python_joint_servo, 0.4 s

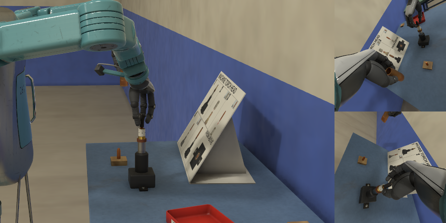R joints 111 27 -111 111 76 -40 35, 450 -2 190, 0 -1 -100, 54 84 -1, 25, tips 15 26 124, 24 67 126, 6 67 125. L joints 130 86 -112 119 100 -62 -4, 425 336 278, 0 0 -100, -79 61 0, 18, tips 16 -30 124, 24 -63 125, 7 -63 124. Torso joints 328. Base. Camera 303 -1497 545, 14 97 -22, 99 -14 2
right.servo_j([1.937, 0.472, -1.943, 1.933, 1.335, -0.692, 0.610])
right.gripper.move(0.025)
right.move_thumb(0.015, 0.026, 0.124)
right.move_index(0.024, 0.067, 0.126)
right.move_middle(0.006, 0.067, 0.125)
left.servo_j([2.275, 1.493, -1.959, 2.080, 1.751, -1.081, -0.077])
left.gripper.move(0.018)
left.move_thumb(0.016, -0.030, 0.124)
left.move_index(0.024, -0.063, 0.125)
left.move_middle(0.007, -0.063, 0.124)
torso.move(0.328)
base.move(0.000, 0.000, 0.000)

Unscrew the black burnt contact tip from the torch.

right.servo_j([1.830, 0.348, -1.798, 2.020, 0.966, -1.279, 1.548])
right.move_thumb(0.015, 0.027, 0.124)
left.gripper.move(0.003)
left.move_thumb(0.019, -0.056, 0.114)
left.move_index(0.021, -0.049, 0.120)
left.move_middle(0.006, -0.050, 0.117)
